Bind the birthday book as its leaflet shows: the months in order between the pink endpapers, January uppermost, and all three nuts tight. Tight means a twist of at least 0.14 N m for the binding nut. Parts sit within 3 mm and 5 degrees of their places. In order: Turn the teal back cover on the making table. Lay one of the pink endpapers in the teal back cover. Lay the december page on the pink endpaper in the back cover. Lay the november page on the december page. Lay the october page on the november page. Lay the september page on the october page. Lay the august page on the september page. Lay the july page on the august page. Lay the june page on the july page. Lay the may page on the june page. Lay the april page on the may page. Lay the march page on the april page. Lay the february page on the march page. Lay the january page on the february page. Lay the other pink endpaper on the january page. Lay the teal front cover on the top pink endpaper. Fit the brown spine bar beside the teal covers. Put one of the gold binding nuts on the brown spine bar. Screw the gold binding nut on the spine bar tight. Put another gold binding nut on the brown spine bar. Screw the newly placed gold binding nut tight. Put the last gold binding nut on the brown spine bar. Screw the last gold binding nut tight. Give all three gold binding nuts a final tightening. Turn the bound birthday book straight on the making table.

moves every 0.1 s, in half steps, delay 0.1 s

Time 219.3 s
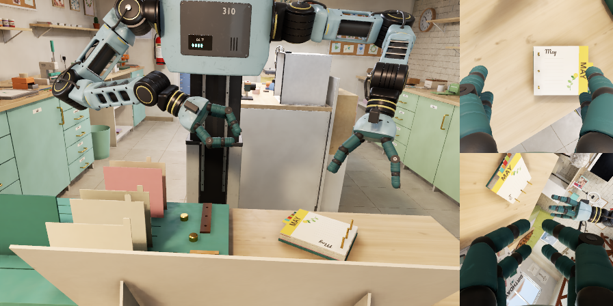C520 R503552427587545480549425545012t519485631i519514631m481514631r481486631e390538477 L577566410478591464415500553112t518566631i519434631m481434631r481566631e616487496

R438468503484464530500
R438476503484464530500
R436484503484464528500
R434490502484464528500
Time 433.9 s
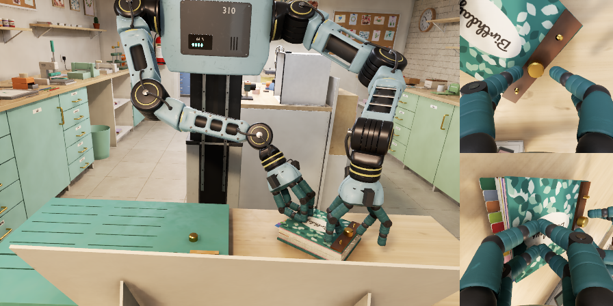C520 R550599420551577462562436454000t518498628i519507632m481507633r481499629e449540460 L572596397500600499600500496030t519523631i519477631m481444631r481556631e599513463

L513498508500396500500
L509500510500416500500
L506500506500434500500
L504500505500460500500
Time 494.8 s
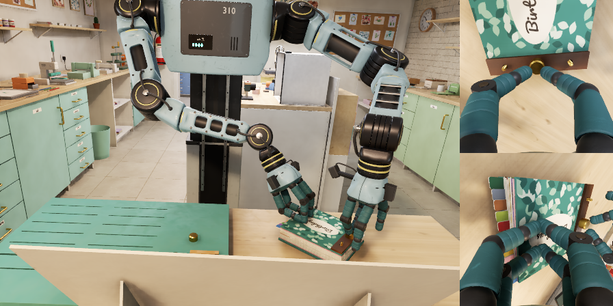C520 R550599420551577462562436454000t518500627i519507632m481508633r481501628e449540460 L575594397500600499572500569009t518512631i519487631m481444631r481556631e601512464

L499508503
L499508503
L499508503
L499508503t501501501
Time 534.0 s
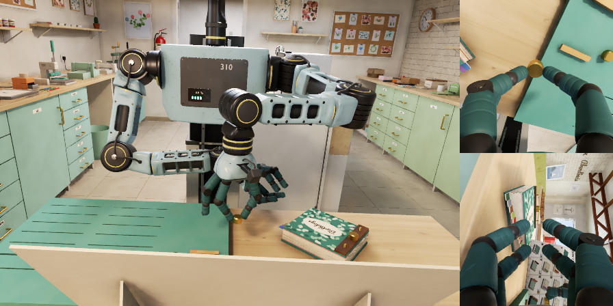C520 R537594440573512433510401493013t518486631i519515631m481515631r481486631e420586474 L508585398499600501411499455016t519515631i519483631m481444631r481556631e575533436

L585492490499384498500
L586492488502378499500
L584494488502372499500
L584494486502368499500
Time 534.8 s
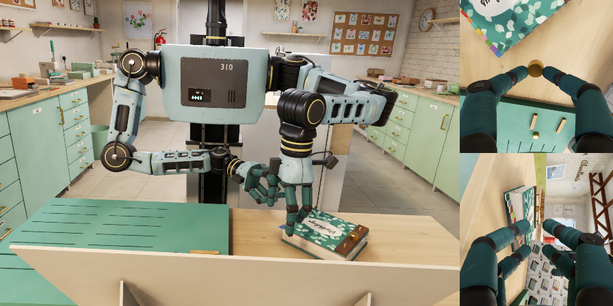C520 R537594440573512433511401493013t518486631i519515631m481515631r481486631e420586474 L535583393499600500521500402016t519515631i519483631m481444631r481556631e591533447

L587496502500368500500
L587498511500372500500
L585500517501374497500
L581502523501380497500
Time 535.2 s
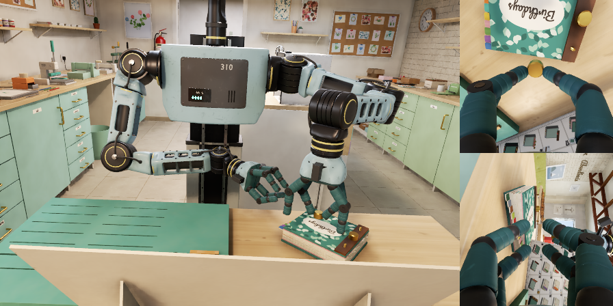C520 R537594440573512433511401493013t518486631i519515631m481515631r481486631e420586474 L549583392499600499583500445016t519515631i519483631m481444631r481556631e598533453

L577504526502388499500
L578506528500398500500
L580508528500406500500
L580510528500416500500
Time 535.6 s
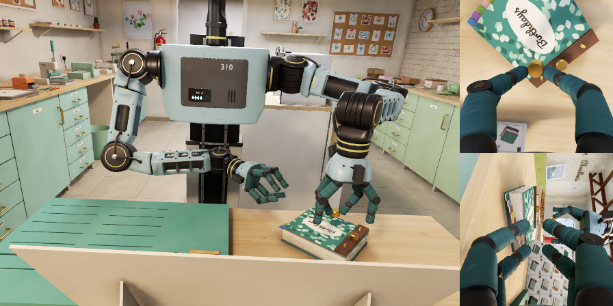C520 R537594440573512433511401493013t518486631i519515631m481515631r481486631e420586474 L563583396500600499600500510016t519515631i519483631m481444631r481556631e605533462

L577512526502428499500
L568518523501442497500
L557524520499456498500t500502501i500500501
L543528516499470498500i500498501
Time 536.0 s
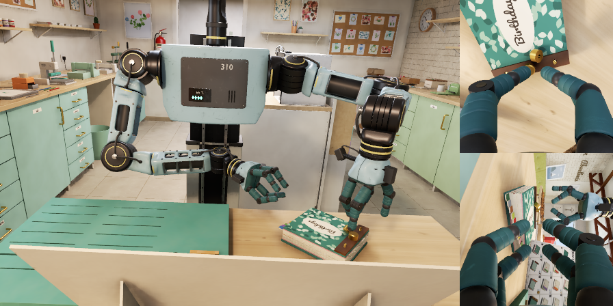C520 R537594440573512433511401493013t518486631i519515631m481515631r481486631e420586474 L578586401500600500582500557009t519512630i519487630m481444631r481556631e610532470

L529528512
L520522511500492500500
L511516507
L506508506
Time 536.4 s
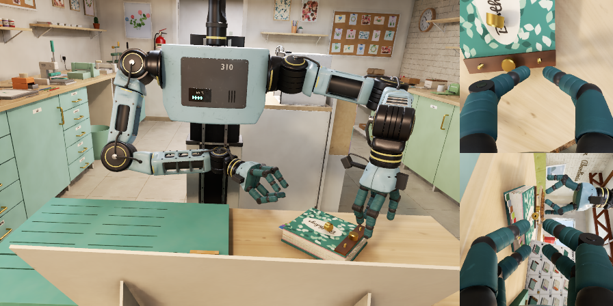C520 R537594440573512433511401493013t518486631i519515631m481515631r481486631e420586474 L584591403501600500573500568014t519515631i519485631m481444631r481556631e611531474

hold
hold
hold
hold
hold
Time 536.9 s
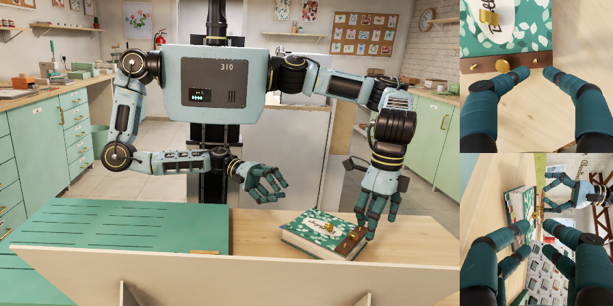C520 R537594440573512433511401493013t518486631i519515631m481515631r481486631e420586474 L585592404501600500573500568014t519515631i519485631m481444631r481556631e612531475

L496498501
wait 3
Lt500504499i500498499m500502501r500498501
Lt500504500m500496499r500503500
Lt500504500i500498500m500495499r500505499
Lt500506501i500497501
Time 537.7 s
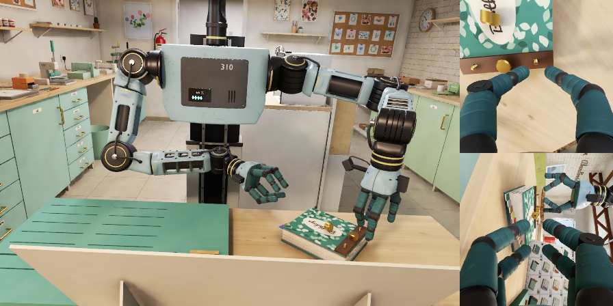C520 R537594440573512433511401493013t518486631i519515631m481515631r481486631e420586474 L585592404501600500573500568018t519518631i519484630m481444631r481555631e612531475

Lt500505500i500496500m500495498r500505498
Li500497500m500495498r500505498
Li500497500m500495498r500505498
Li500496500
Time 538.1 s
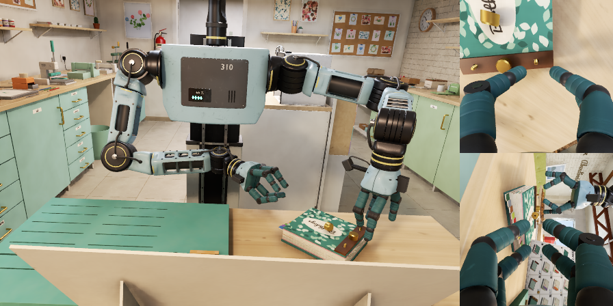C520 R537594440573512433511401493013t518486631i519515631m481515631r481486631e420586474 L585592404501600500573500568027t519523631i519480631m481438629r481562630e612531475

hold
hold
L490496503m500499500r500501500
L480494504500502500500
L468490504500506500500m500499500r500501500
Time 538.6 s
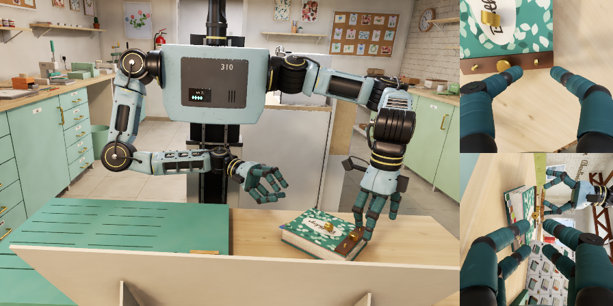C520 R537594440573512433511401493013t518486631i519515631m481515631r481486631e420586474 L584592404501600500573500568031t519524631i519476631m481434628r481565628e612531475

L457490503500512500500m500499500r500501500e495498483
L444490503500518500500m500499500r500501500
L438492503500524500500m500499500r500501500
L434496502500526500500m500498500r500501500
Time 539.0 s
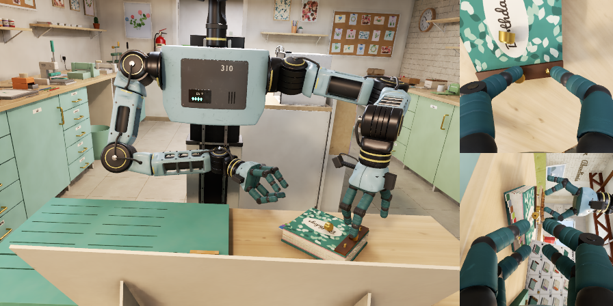C520 R537594440573512433511401493013t518486631i519515631m481515631r481486631e420587474 L577590404501600499578500563031t519524631i519476631m481433628r481566628e611531473

L435504501500526500500r500502500
L446510500500524500500m500498499
L456516501500520500500m500498499
L473518500m500498499r500502499
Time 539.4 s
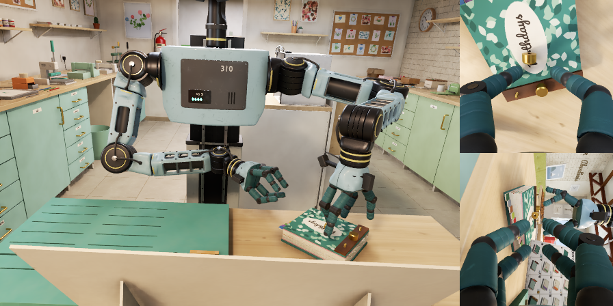C520 R537594440573512433511401493013t518486631i519515631m481515631r481486631e420587474 L568591404501600500585499552031t519524631i519476631m481431628r481568628e609533468

L484518501500508500500m500499500r500502499
L494512502m500499500r500502499
Lm500499500
Lm500499500
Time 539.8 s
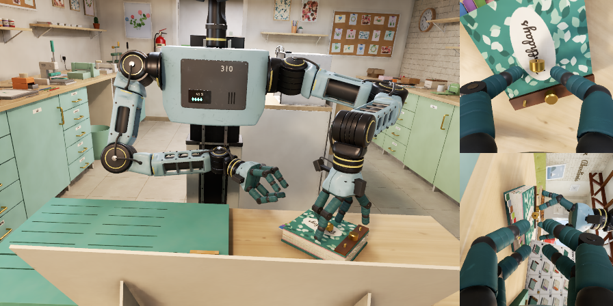C520 R537594440573512433511401493013t518486631i519515631m481515631r481486631e420587474 L565594403501600500588499547031t519524631i519476631m481429627r481570627e607534466

Lm500498500r500501500
hold
Lm500498499
Lm500494497r500504498
L496500501500498500500
L496502501500496500500r500504499
Lm500496498
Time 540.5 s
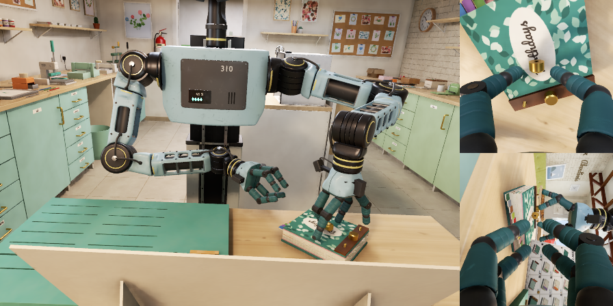C520 R537594440573512433511401493013t518486631i519515631m481515631r481486631e420587474 L565594403501600500588499547031t519524631i519476631m481424625r481573626e607534466

L499502503500494500500r500502500
L499502503500494500500m500497499r500504498
L499502503500494500500m500497499r500505498
hold
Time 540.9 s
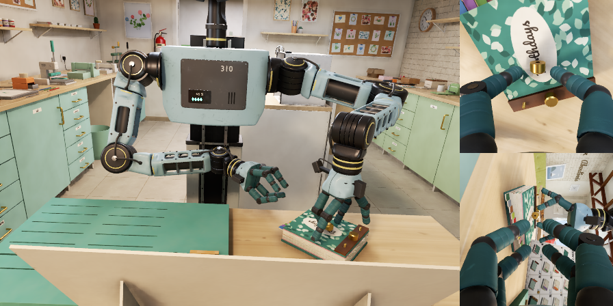C520 R537594440573512433511401493013t518486631i519515631m481515631r481486631e420587474 L565595403501600500587499549031t519524631i519476631m481420624r481576626e607535466

Lr500504498
L499498503498498501500
hold
hold
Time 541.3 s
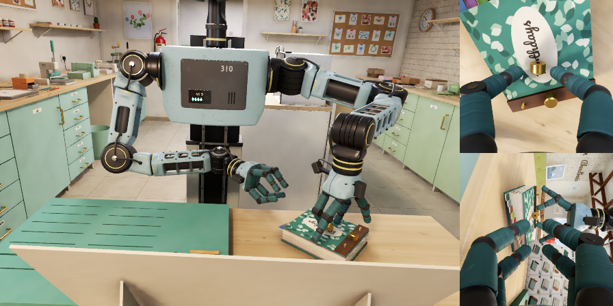C520 R537594440573512433511401493013t518486631i519515631m481515631r481486631e420587474 L565595403501600500586500551031t519524631i519476631m481418623r481582623e607535466

hold
Lm500497497r500504497
hold
Lm500497498r500503498
hold
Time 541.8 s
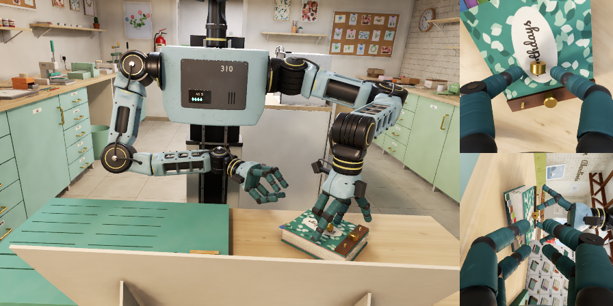C520 R537594440573512433511401493013t518486631i519515631m481515631r481486631e420587474 L565595404500600499586500551031t519524631i519476631m481416622r481584622e608535467

hold
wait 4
L498502501
L500504500
L501506502
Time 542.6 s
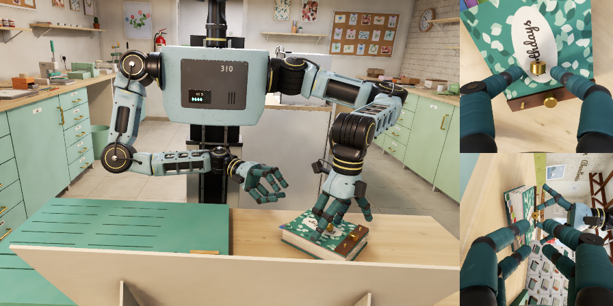C520 R537594440573512433511401493013t518486631i519515631m481515631r481486631e420587474 L565595403500600499586500552031t519524631i519476631m481414620r481586620e608535467

hold
L499506504
L499506503
L497506503
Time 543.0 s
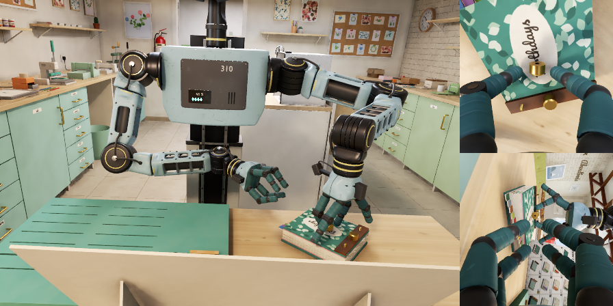C520 R537594440573512433511401493013t518486631i519515631m481515631r481486631e420587474 L565597404500600499586500551031t519524631i519476631m481414620r481586620e608535467

L497506503
hold
hold
L498500501
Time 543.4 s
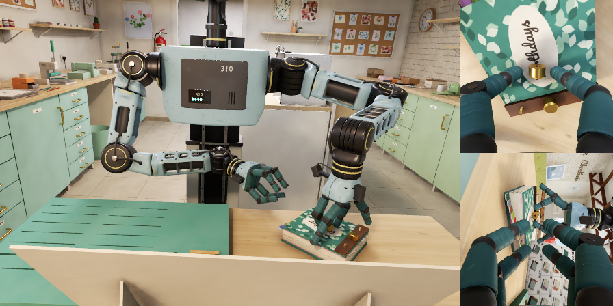C520 R537594440573512433511401493013t518486631i519515631m481515631r481486631e420587474 L565598404500600499586500551031t519524631i519476631m481414620r481586620e608535467

L498500501
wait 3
Lt500496501i500502501
hold
Lt500496501i500502501
Lt500495500i500503500
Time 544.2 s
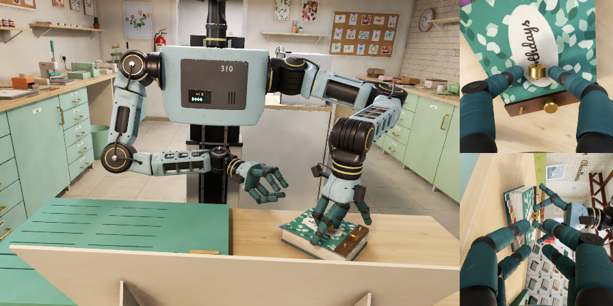C520 R537594440573512433510401493013t518486631i519515631m481515631r481486631e420587474 L565598404500600499586500551028t519522632i519477631m481414620r481586620e607535467

Lt500494500i500504500
Lt500493499i500504500
Lt500493498i500504500
Lt500493497i500504499
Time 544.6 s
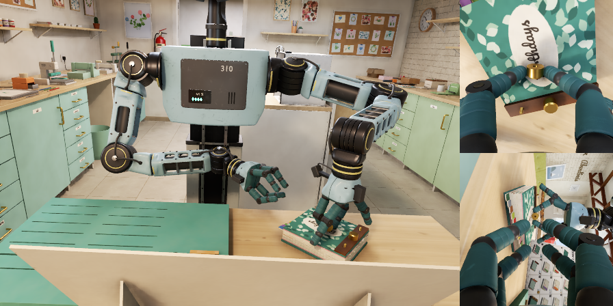C520 R537594440573512433511401493013t518486631i519515631m481515631r481486631e420587474 L565598404500600499586500551017t519515632i519481632m481414620r481586620e607535467

Lt499495498i500505499
Lt499498498i500506498
Lt500501499
Lt500503500
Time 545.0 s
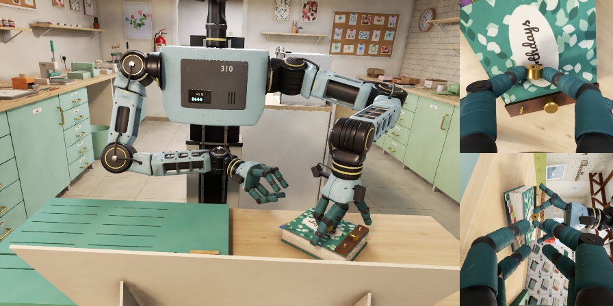C520 R537594440573512433511401493013t518486631i519515631m481515631r481486631e420587474 L565598404500600499586500551015t518513630i519482632m481414620r481586620e607535467

Lt501503501
Lt501503502
Lt502500502
Lt502498501i500503500e494526502
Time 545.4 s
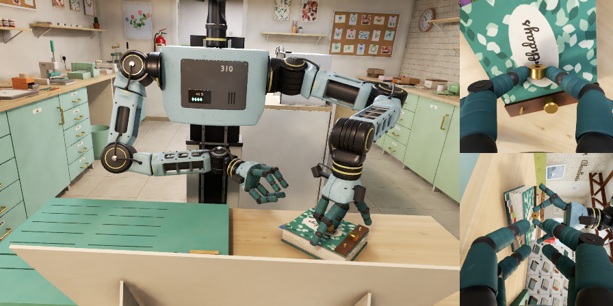C520 R537594440573512433510401493013t518486631i519515631m481515631r481486631e420587474 L565598404500600499586500552016t519517631i519485631m481414620r481586620e607535467

Lt501495500i500502501e489548505
Lt500494499e486564509
Lt498493497i500502500e480568510
Lt498496498i500503499e476572510
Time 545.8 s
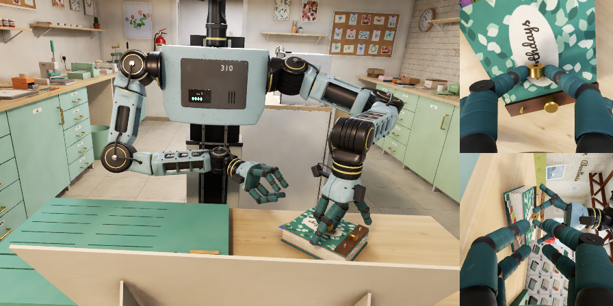C520 R537594440573512433511401493013t518486631i519515631m481515631r481486631e420587474 L565598404500600500586500551015t520515632i519484632m481414620r481586620e606541468

L499500503499500498500t498499498i500502499e469576510
L499500503t498501499i500502499e461582510
Lt499501499e452586509
Lt500501499e444586507
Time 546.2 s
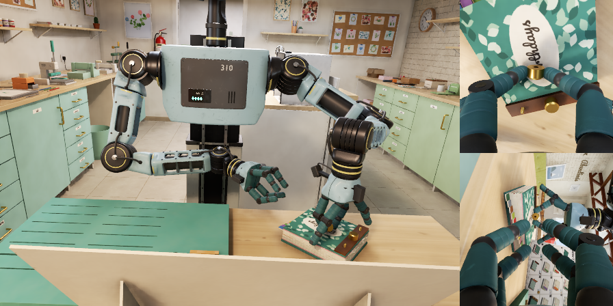C520 R537594440573513433511401493013t518486631i519515631m481515631r481486631e420587474 L565598403500600499586500551016t517516631i519483632m481414620r481586620e602553469

Lt502500500i500502499e449568505
L499498504t502499500
L499494503e491510499
L499492503
